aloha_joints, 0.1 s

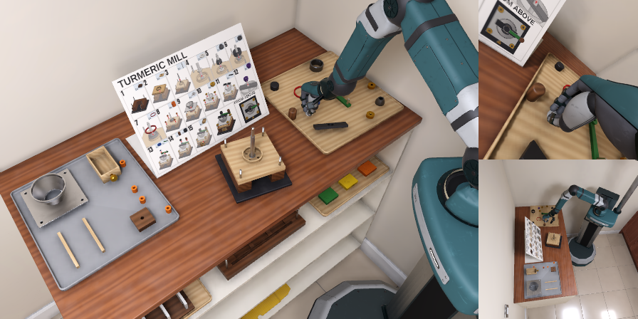R joints 69 62 100 -19 0, 280 -536 22, 0 -1 -100, 36 -93 1, 7, tips 15 35 123, 21 55 125, 4 59 125. Torso joints 861. Base. Camera 516 454 1029, -1 -62 -78, -100 3 -1
[1.207, 1.074, 1.745, -0.330, 0.000, 0.07, 0.015, 0.035, 0.123, 0.021, 0.055, 0.125, 0.004, 0.059, 0.125, 0.861, 0.000, 0.000, 0.000]

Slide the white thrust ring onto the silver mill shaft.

[1.209, 1.085, 1.717, -0.309, 0.001, 0.00, 0.016, 0.040, 0.122, 0.020, 0.052, 0.124, 0.004, 0.057, 0.124, 0.861, 0.000, 0.000, 0.000]
